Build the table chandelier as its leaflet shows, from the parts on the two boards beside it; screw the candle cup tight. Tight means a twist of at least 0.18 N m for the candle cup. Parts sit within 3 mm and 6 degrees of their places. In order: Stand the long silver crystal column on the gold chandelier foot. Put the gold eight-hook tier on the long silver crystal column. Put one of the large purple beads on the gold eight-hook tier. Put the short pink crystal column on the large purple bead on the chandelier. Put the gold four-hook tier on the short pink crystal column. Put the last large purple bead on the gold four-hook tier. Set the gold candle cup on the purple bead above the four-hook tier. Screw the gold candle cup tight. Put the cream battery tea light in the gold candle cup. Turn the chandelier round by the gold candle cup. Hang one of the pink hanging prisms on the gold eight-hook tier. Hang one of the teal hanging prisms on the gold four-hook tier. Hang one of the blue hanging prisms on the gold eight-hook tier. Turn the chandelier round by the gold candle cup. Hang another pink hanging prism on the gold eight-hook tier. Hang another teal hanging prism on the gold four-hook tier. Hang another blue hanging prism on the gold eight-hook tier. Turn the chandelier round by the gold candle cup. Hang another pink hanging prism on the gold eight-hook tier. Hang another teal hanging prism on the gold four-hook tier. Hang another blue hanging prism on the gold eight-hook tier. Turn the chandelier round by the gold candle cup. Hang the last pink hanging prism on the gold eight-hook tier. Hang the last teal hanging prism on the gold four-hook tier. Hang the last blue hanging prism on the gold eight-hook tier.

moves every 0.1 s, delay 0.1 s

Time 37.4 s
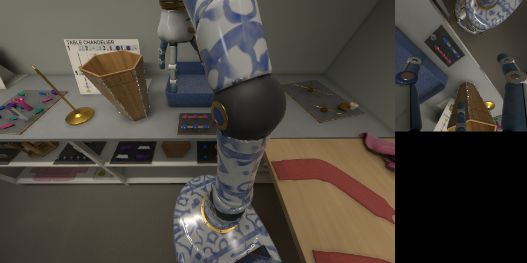C551 R489553348500600500408500461142t500418647i571541647m429541647e520533286 E477551

hold
R500498500
R500495500e500495500
R500491500e500490499
R500487500e500486499
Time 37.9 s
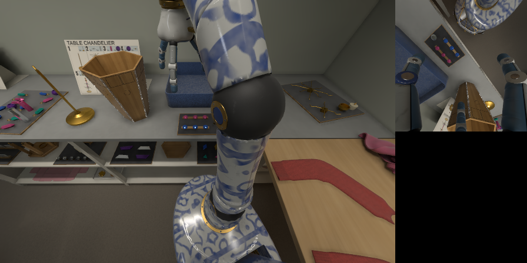C551 R489552348500600500408500461142t500418647i571541647m429541647e520533286 E477551

R500483500e500483500
R500479500e500480501
R500475500e499480502
R500475500e499480502
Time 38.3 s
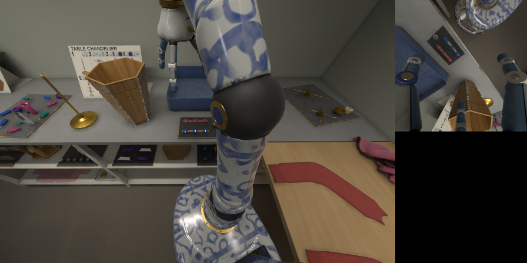C551 R489552348500600500408500461142t500418647i571541647m429541647e519534286 E477551

R500476500e500478500
R500477500e501478499
R500478500e500478500
R500477500e500478500
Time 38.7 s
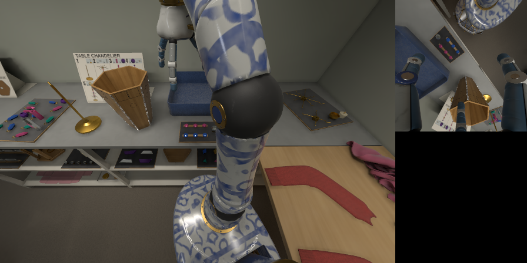C551 R489551348500600500408500461142t500418647i571541647m429541647e519534287 E477551

R500477500e500478500
R500477500e500478500
R500478500e500478500
R501477500e500478500
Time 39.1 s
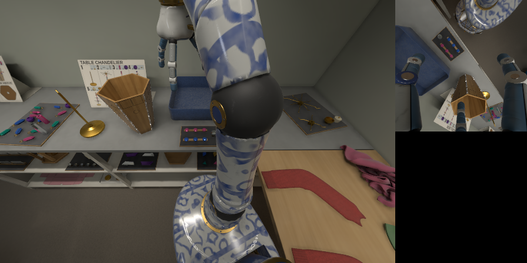C551 R489551348500600500408500461142t500418647i571541647m429541647e519534287 E477551

R501477500e500478500
R500477500e500478500
R500478500e500478500
R500478500e500478500
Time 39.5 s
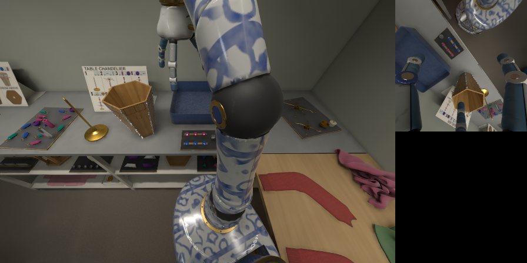C551 R489551348500600500408500461142t500418647i571541647m429541647e519534287 E477551

R500477500e500479500
R500476500e500478500
R500477500e500478500
R500478500e500478500
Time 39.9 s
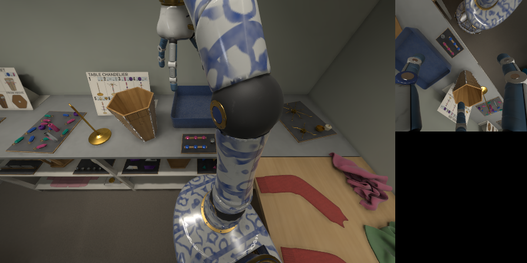C551 R489551348500600500408500461142t500418647i571541647m429541647e519534287 E477551

R500478500e500478500
R500477500e500478500
R500478500e500478500
R500480500e500479500
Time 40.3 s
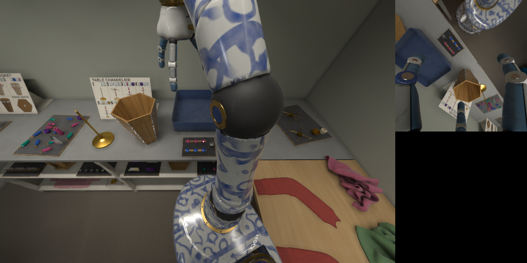C551 R489551348500600500408500461142t500418647i571541647m429541647e519534287 E477551

R500484500e501479498
R500488500e501483497
R500492500e501490499
hold
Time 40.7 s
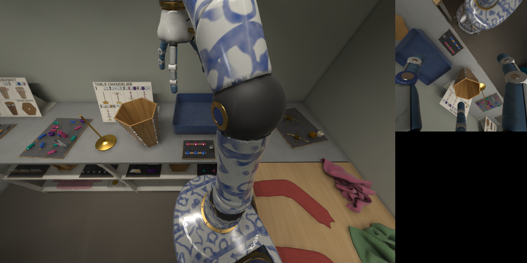C551 R489553348500600500408500461142t500418647i571541647m429541647e520533286 E477551

hold
hold
E491500
E469498
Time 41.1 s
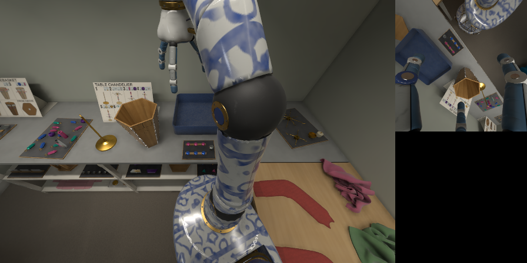C551 R489553348500600500408500461142t500418647i571541647m429541647e520533286 E477551

E437497
E404495
E378494
E362493
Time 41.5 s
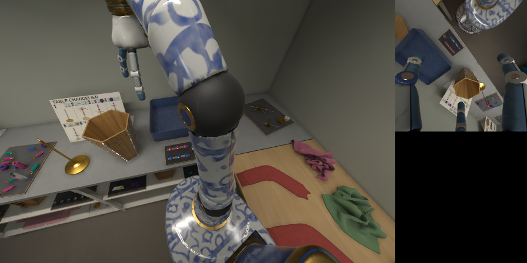C550 R457553339500600500422500437142t500418647i571541647m429541647e504533288 E461550

E359492
E368493
E390494
E422496
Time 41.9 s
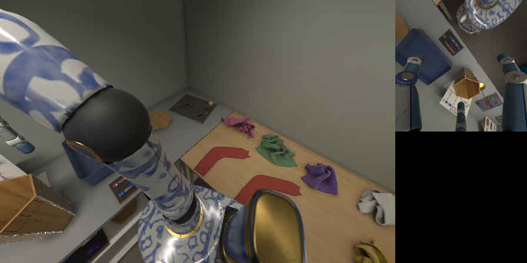C549 R404553294500600500471500404142t500418647i571541647m429541647e471534278 E427549

E456498
hold
hold
hold
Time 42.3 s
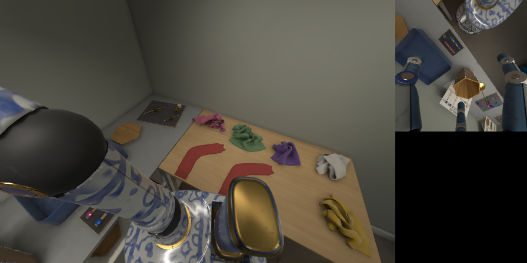C548 R393554272500600500492500400142t500418647i571541647m429541647e462534271 E415548

hold
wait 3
B501503499
B502508498
B502513496
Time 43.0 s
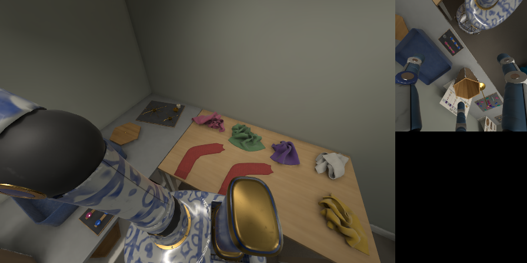C548 R392554272500600500492500400142t500418647i571541647m429541647e461534270 E415548

B503517494
B505521493
B506526492
B506530491
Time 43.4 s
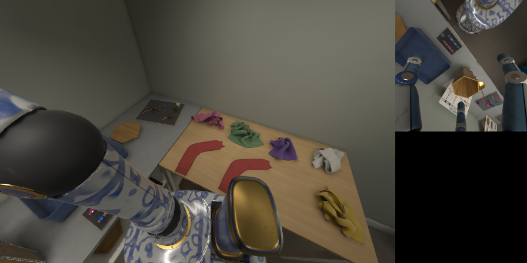C548 R392554272500600500492500400142t500418647i571541647m429541647e461534270 E415548

B507534490
B509538488
B509542487
B510545486
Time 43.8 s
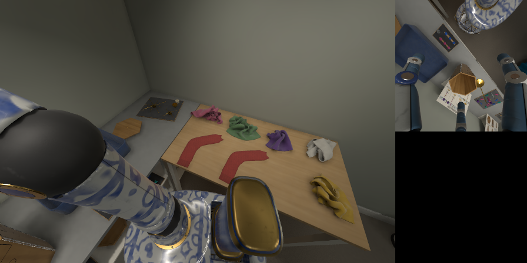C548 R392554272500600500492500400142t500418647i571541647m429541647e461534270 E415548

B511548485
B511551485
B511553484
B513555483
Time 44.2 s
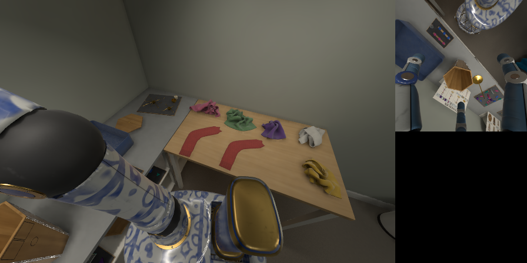C548 R392554272500600500492500400142t500418647i571541647m429541647e462534271 E415548

B513557482
B513559482
B513561481
B514561481
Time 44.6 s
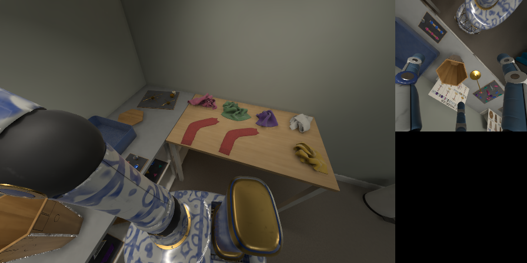C548 R392554272500600500492500400142t500418647i571541647m429541647e461534270 E415548

B514561481
B514561481
B514562481
B513561482
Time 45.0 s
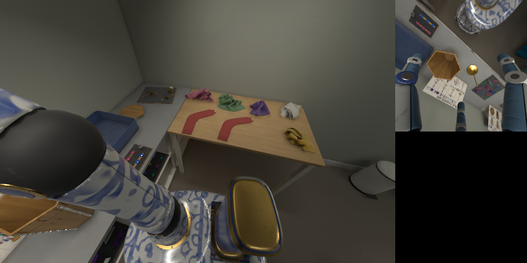C548 R392554272500600500492500400142t500418647i571541647m429541647e461534270 E415548

B513560481
B513559481
B513557483
B513555483
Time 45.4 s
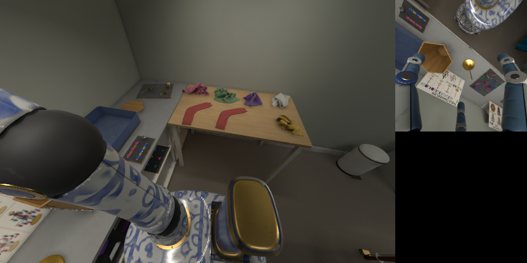C548 R392554272500600500492500400142t500418647i571541647m429541647e461534271 E415548

R500500501 B512552484
B511550485
B510548485
B510544486
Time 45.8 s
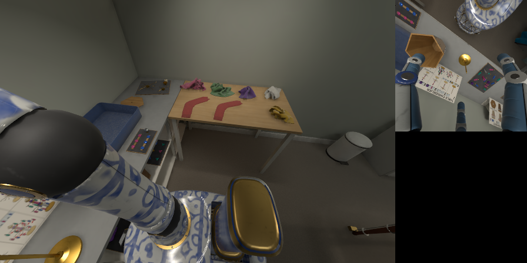C548 R392554272500600500492500400142t500418647i571541647m429541647e461534271 E415548

B509541487
B508537489
B507534490
B507530491
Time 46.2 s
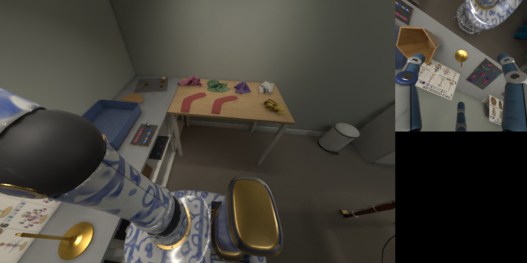C548 R392554272500600500492500400142t500418647i571541647m429541647e461534271 E415548

B506525492
B504521493
B503516495
B503512497
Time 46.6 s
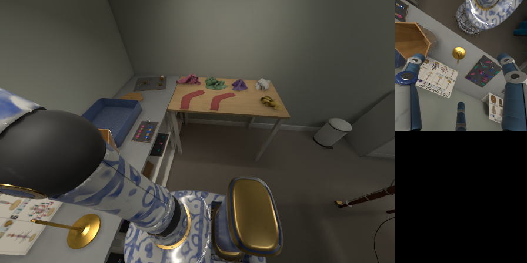C548 R392554272500600500492500400142t500418647i571541647m429541647e462534271 E415548

B502507498
hold
hold
hold
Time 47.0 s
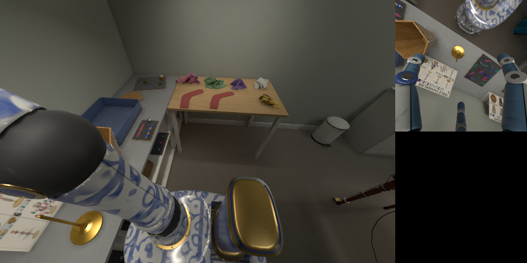C548 R392554272500600500492500400142t500418647i571541647m429541647e461534271 E415548

hold
E502500
E514500
E537501
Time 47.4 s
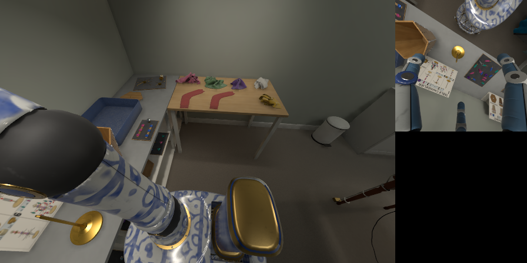C548 R392554272500600500492500400142t500418647i571541647m429541647e461534271 E415548

E566502
E595504
E620505
E642506
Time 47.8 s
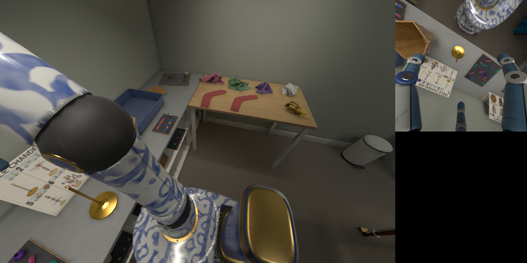C548 R405554296500600500469500405142t500418647i571541647m429541647e472534279 E428548

E657506
E666506
E667506
E661506
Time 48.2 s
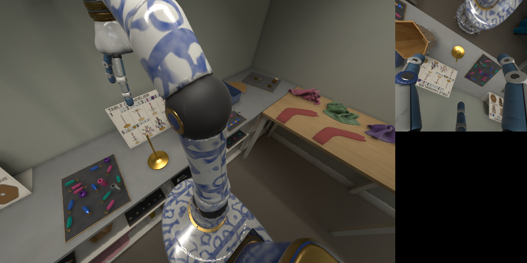C550 R466553342500600500418500443142t500418647i571541647m429541647e508533288 E466550

E649506
E631505
E606504
E578503
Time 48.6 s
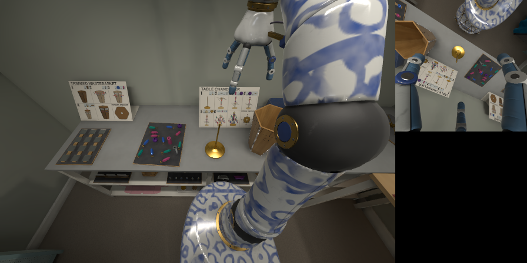C551 R543553342500600500400500506142t500418647i571541647m429541647e543533273 E504551

E546502
hold
hold
hold
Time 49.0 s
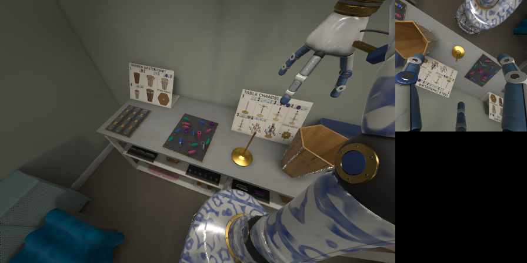C552 R571552327500600500405500533142t500418647i571541647m429541647e553532261 E519552

hold
hold
hold
R497506502500504500500t500502500i499499500m501499500
R493514505500508500500t500506502i493496503m507496503
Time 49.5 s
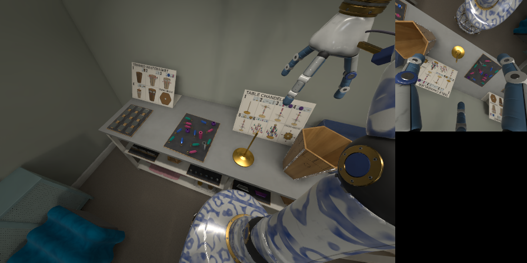C552 R572553327500600500406500534142t500418647i571541647m429541647e553532260 E520552

R486526509500515500500t500502500i498499500m502499500
R480538512500522500500t500506499i495497499m505497499
R476546515500526500500t500509499i493496499m507496499
R474550517501529500500t500507502i491495503m509495503
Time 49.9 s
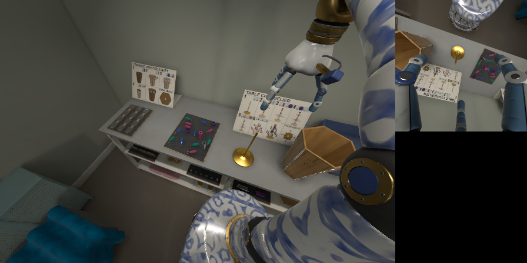C552 R565566331500600499418501558135t500424647i565537647m435537647e551532257 E520552

R473551518501530500500t500498500i500500499m500500499
R473552517501530501500t500501499i498499499m502499499
R473552517501530501500t500507499i495497498m505497498
R473552517501530500500t500511499i492496499m508496499
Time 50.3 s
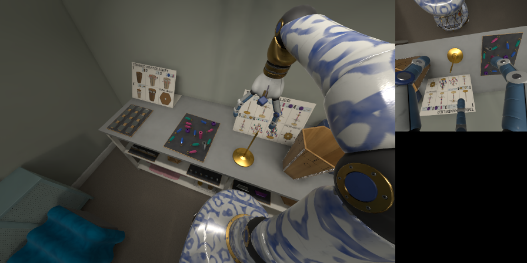C552 R553589338500600499452501588124t500429647i560534647m440535647e550532257 E520552

R472552518501530500500t500510500i491495500m509495500
R472553518501530501500t500508500i490494500m510494500
R473552518501530501500t500506500i490494500m510494500
R473552517501530500500t500505500i490494500m510494500
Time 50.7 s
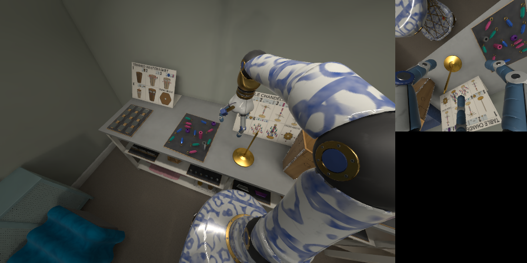C552 R541612346500600499495501600099t500441647i549528647m451528647e549533266 E520552

R473552517501530500500t500506500i490494500m510494500
R473552518501530501500t500507500i490494500m510494500
R473553518501530501500t500508500i495497500m509495500
R473553518501529500500t500508500i495498500m505497500
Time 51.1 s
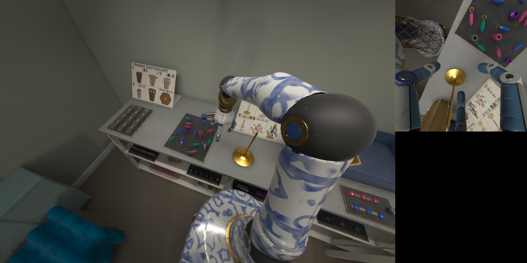C552 R529635353500600499540501592076t500448647i538521647m463521647e547538280 E520552

R473552518501530500500t500511500i495498500m505497500
R474549517502529500500t500512500i495497500m504498500
R478543515502524500500t500504500i497498500m502499500
R483535512501519501500t500510497i485491495m515491495
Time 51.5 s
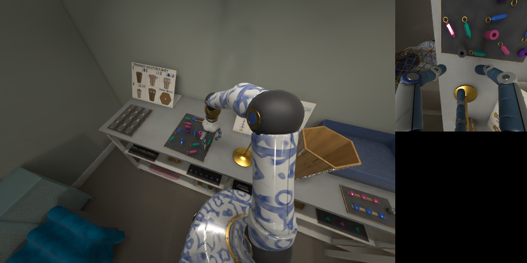C552 R518657360501600499575500566059t500461647i533519647m468518647e539548295 E520552

R489522508501512501500t500503500i498499500m501499500
R495510504501506500500t500509498i491495497m509495497
R498503502t500499501i506503502m494504502
R500501501501501500500
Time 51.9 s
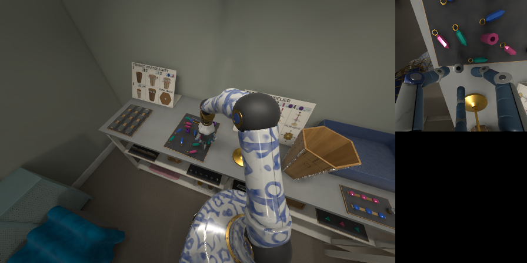C552 R514665363500600499585500553043t500468645i525514645m476514645e534554302 E520552

hold
hold
hold
R498505499
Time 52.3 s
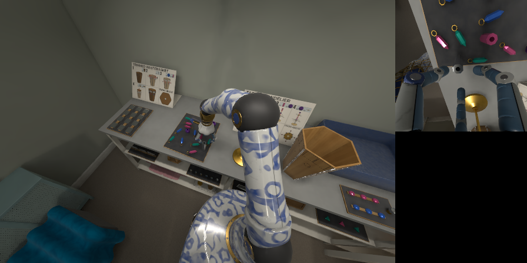C552 R514666363500600500585500553054t500465646i530517647m470517647e534554302 E520552

R496512498
R496522497
R496529497t500502500i497499500m502498500
R497529498t500501500i497499499m503498499
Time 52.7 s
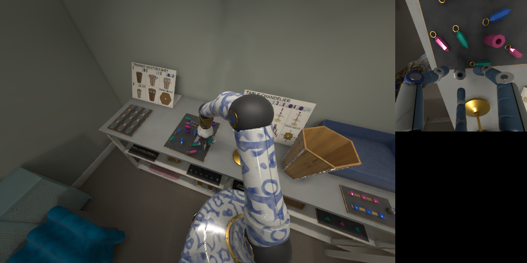C552 R512673363500600500585500553054t500465646i530517647m470518647e533556304 E520552

R499524499t500505499i493496498m507496498
R500515500t500504500i497498500m504498500
R500508500t500501501i500500501m499501501
Rt500502500i498498500m503499500
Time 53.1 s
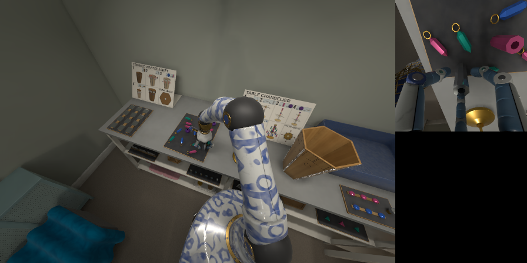C552 R511682362500600500585500553043t500470646i525515646m475514646e531561308 E520552

Rt500501500i499499500m500500501
Rt500503499i497498499m503498499
Rt500506499i493497498m507496498
Rt500504500i497499500m504498500
Rt500508501i494496501m507496501
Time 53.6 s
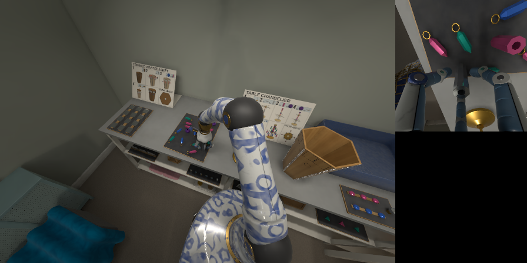C552 R511682362500600500585500553038t500472646i523513645m477513646e531562309 E520552

Rt500507501i495497501
Rt500503499i497498499m504498499
Rt500507497i491495496m509494496
hold
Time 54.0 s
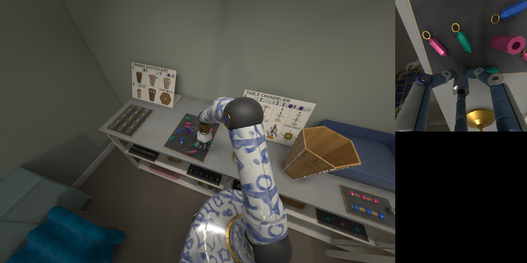C552 R511682362500600500585500553025t500480646i518510646m483510647e531562309 E520552

hold
Rm507496497
Ri494497498
hold
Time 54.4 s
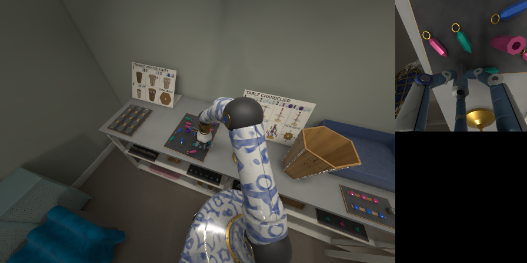C552 R511682362500600500585500553022t500481645i517509645m484509646e531562309 E520552

hold
R500495500
R501487500
R505474498500502500500
